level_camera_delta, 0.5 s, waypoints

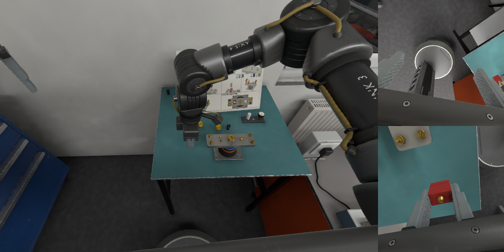R 4 503 343, 0 100 1, 4 1 -100, 31. L -368 208 234, 0 100 0, 74 0 67, 110. Base. Camera 629, 0 78 63, 100 0 0

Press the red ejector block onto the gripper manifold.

R608479526500501499469 L500500500500500500500 B500500500
